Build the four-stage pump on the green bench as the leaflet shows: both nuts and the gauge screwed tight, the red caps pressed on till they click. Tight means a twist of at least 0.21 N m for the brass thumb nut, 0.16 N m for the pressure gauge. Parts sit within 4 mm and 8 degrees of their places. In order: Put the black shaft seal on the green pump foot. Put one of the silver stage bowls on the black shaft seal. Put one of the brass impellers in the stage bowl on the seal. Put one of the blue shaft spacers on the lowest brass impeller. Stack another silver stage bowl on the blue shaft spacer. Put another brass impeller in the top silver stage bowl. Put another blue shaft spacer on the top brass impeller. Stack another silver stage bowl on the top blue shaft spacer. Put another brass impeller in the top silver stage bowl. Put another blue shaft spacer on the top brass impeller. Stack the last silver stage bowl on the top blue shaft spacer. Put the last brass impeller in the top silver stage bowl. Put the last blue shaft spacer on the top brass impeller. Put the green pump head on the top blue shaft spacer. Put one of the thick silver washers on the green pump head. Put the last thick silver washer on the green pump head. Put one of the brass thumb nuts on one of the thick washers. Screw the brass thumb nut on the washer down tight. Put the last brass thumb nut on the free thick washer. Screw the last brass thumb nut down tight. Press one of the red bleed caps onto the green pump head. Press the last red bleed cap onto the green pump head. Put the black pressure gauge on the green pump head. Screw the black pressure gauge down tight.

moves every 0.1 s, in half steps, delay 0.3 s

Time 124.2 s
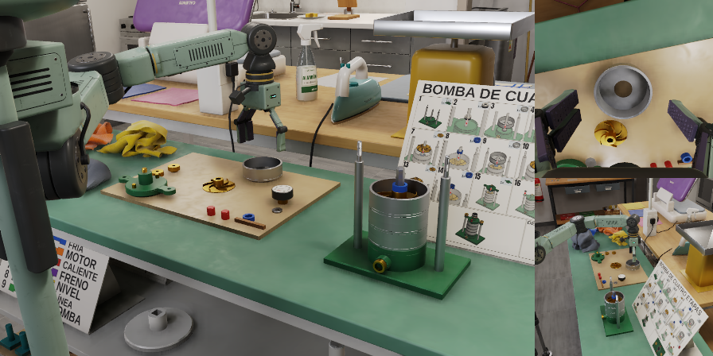C521 R496602570500600499569499428111e416552531

hold
R497514497
R495530494
R495538497
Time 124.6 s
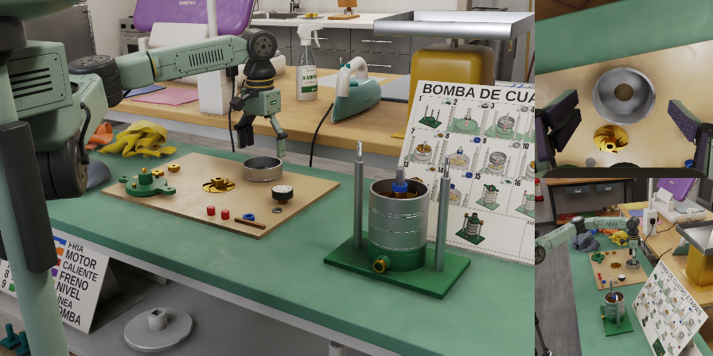C521 R496605571500600500569500428111e415554531

R496536498
R499528498
R500518500
R501508502
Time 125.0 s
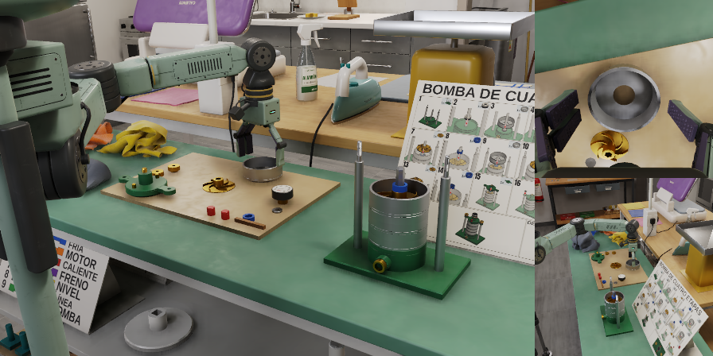C521 R495611570500600500569500428111e414556531

hold
hold
R500500500500500500474
hold
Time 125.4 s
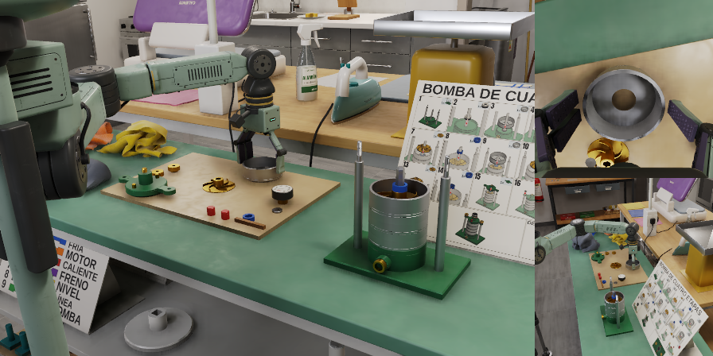C521 R495615570500600500569500428111e413559532

hold
hold
hold
hold
hold
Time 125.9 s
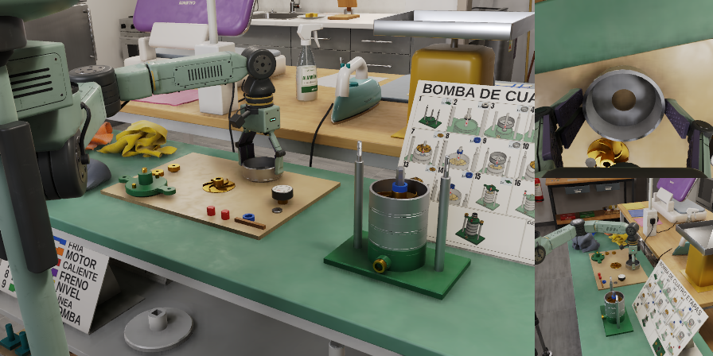C521 R495615570500600500569500428097e413559532

hold
hold
hold
R500478500
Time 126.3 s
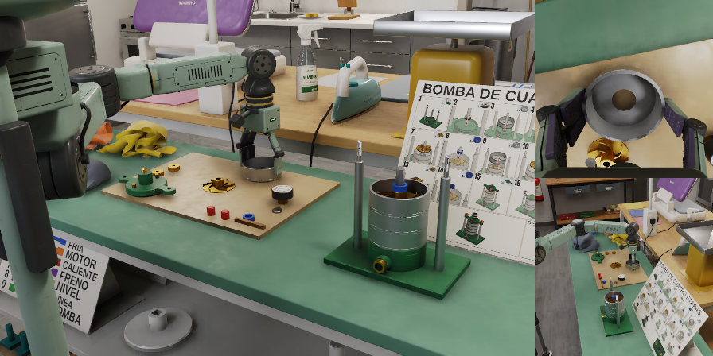C521 R495615570500600500569500428094e413559532

R500456500
R500444500
R502450499
R500470500
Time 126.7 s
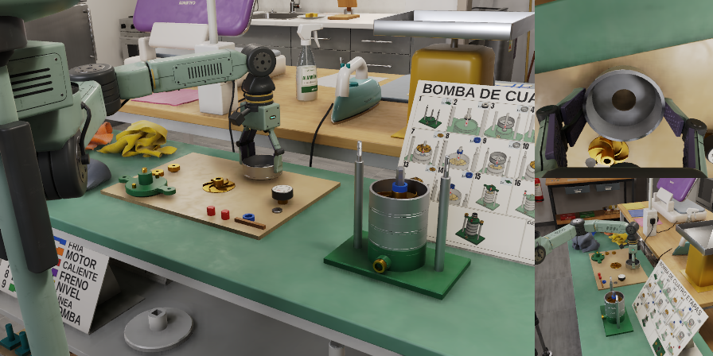C521 R495612570500600500569500428094e413558531

hold
hold
hold
R505476490
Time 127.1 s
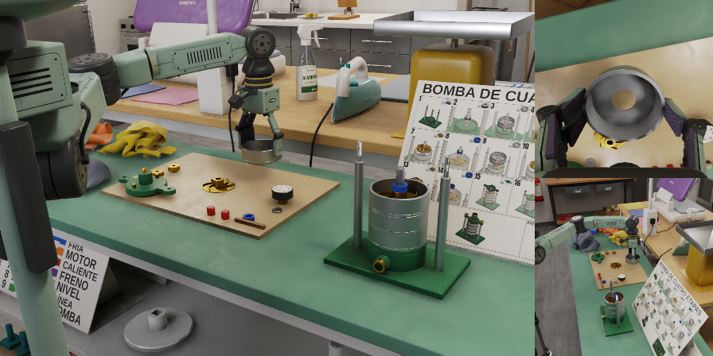C521 R495604570500600500569500428094e414553531

R511452477500502500500
R526440451500510500500
R537446427500516500500
R544452416500516500500
R544456416498516501500
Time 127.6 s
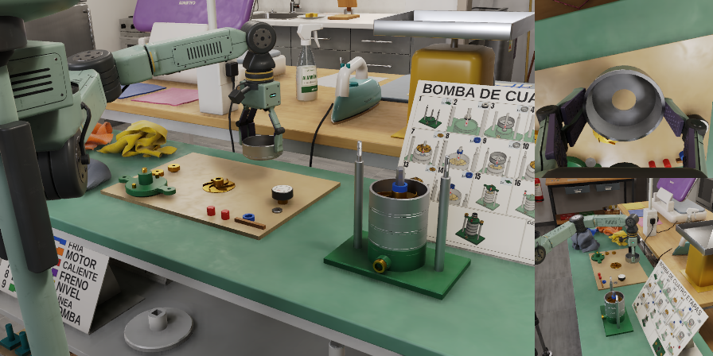C521 R496599568500600500569500427094e415550531

R548458415498516501500
R549460417500516500500
R549458414499518498500
R548454415499518498500
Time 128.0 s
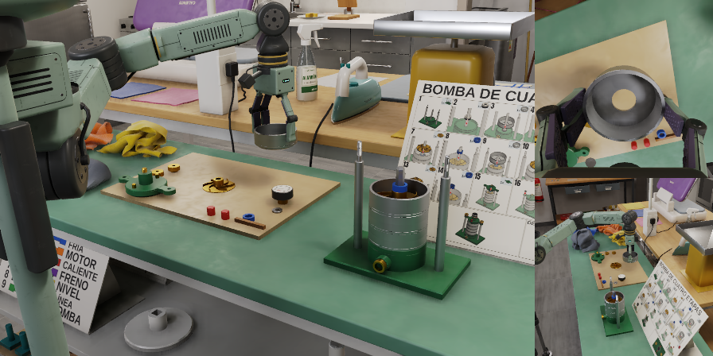C521 R505588551500600500559500420094e419545530

R546454417498516501500
R544456416498516501500
R544454414500516500500
R541454413500516500500
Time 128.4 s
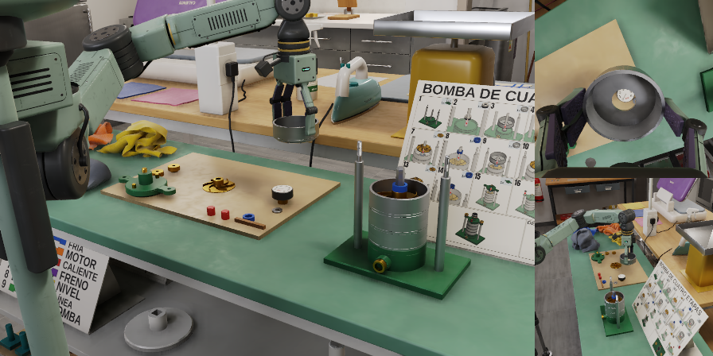C521 R516579533500600500549500413094e428540528

R544458416500516500500
R548462415499518498500
R548468415499518498500
R548474410500518500500
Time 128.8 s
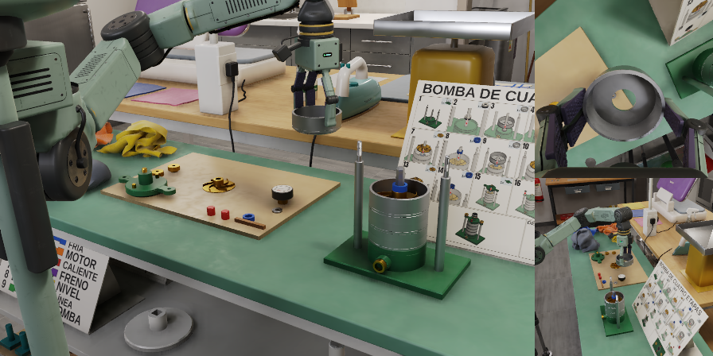C521 R525570515500600501538501408094e439534524

R553482408500516500500
R557490407499516498500
R556494406499516498500
R550496403500516500500
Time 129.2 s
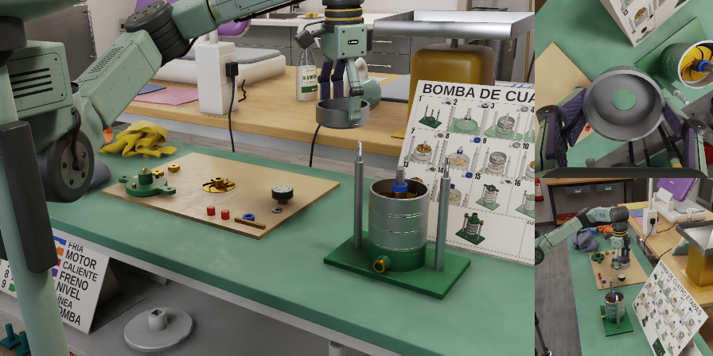C521 R535563496500600500526500403094e453529518

R547502405500516500500
R544514416500516497500
R531544444
R513570472499504498500
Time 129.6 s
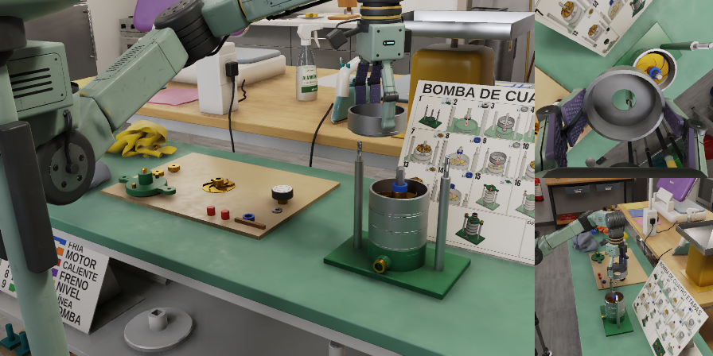C521 R547561475499600500514500401094e468528508

R502572493
R500556500
R500530500
hold
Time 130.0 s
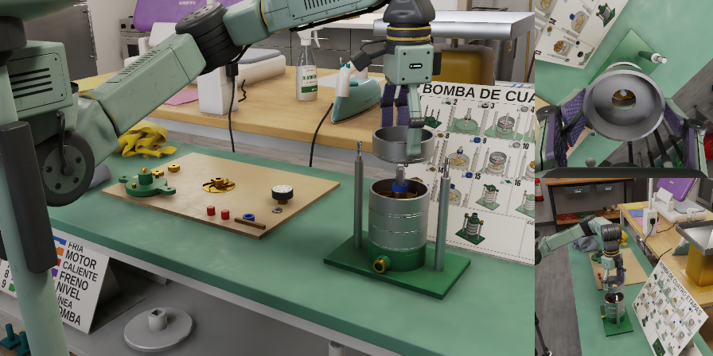C521 R554570463500600500506500400094e477532503

R498500501
hold
hold
R496508501
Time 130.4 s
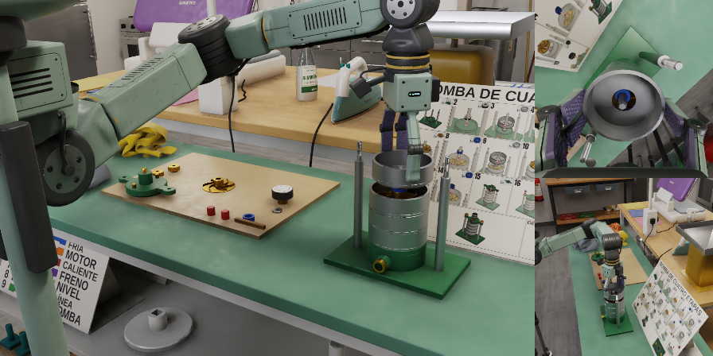C521 R554578463500600500506500400094e476536506

R494518502
R495520504
R497516503
R498512501
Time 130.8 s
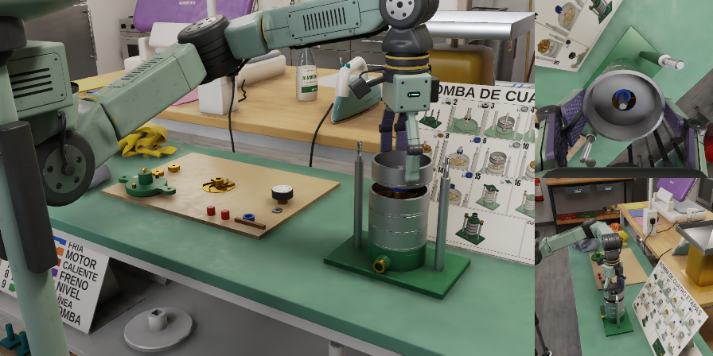C521 R554578463500600500506500400094e476536506

R498510501
hold
hold
R500502500
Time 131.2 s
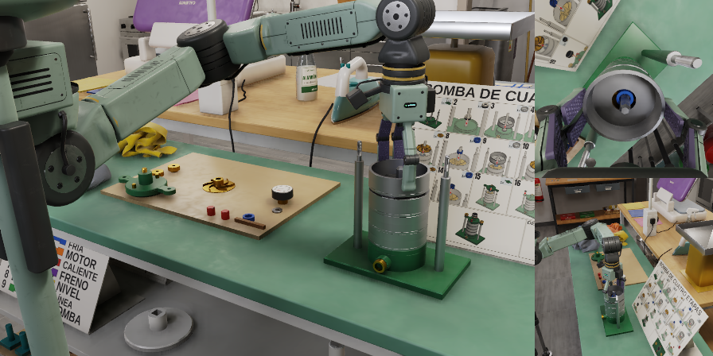C521 R553582463500600500506500400094e475538507

hold
R500502500500500500514
R500502500500500500513
hold
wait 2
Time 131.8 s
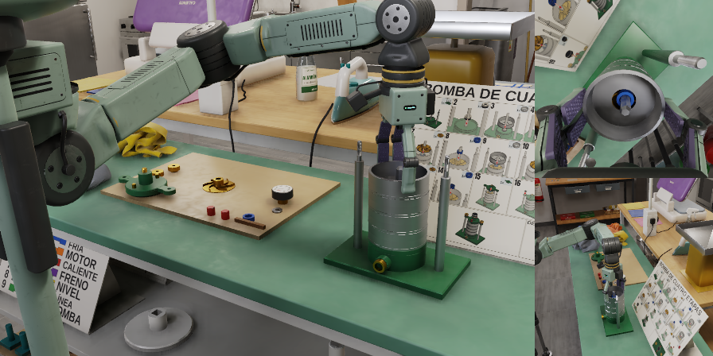C521 R553583464500600500506500400094e475538507

hold
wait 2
R501472502
R501440502
R497410503
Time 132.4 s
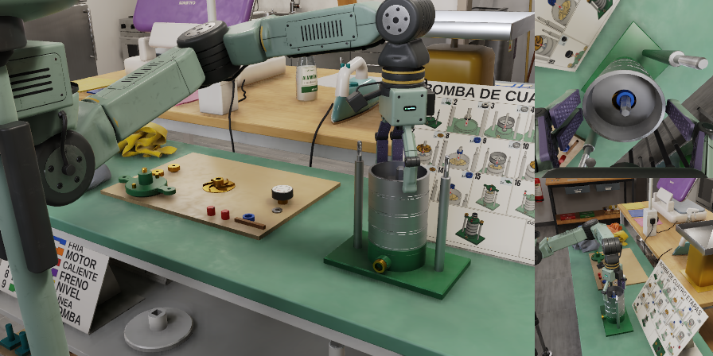C521 R553583464500600500506500400107e475538508

R487404509500500500460
R465432536500494500460e462462512
R441468566501486502460
R427494580500484500460
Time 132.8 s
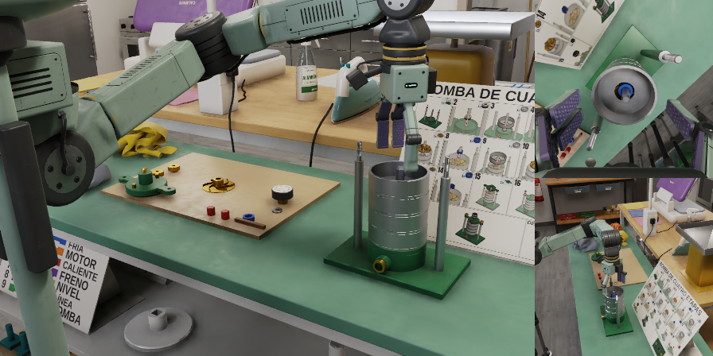C521 R553572464500600500506500400107e475533505

R422502584498484501460
R425512587498484501460
R428520590500484503465
R426526586500484503500
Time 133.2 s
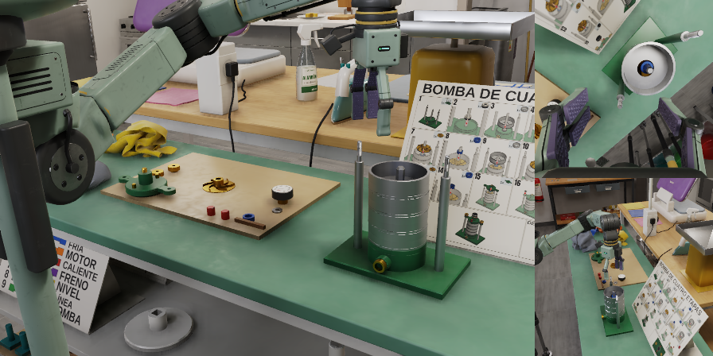C521 R544563473500600501513500401091e463528512

R423530581500484500500
R424538575500484500500
R427544575500484503500
R429544576500486503500e415524516
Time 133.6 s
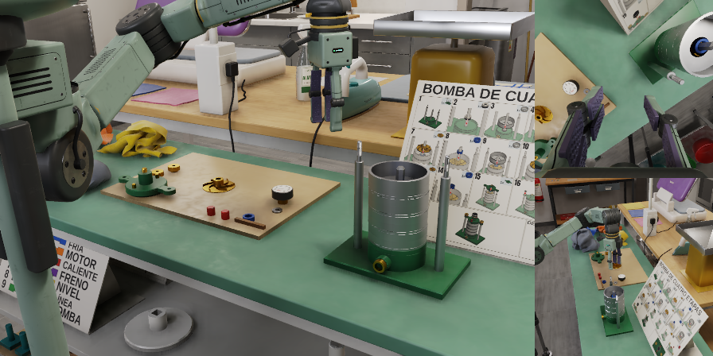C521 R525566494500600500526500403050e444532522

R430540581501486502500
R427538583501484502500
R429540583500484500500e414504496
R431542579500484500500e417498490
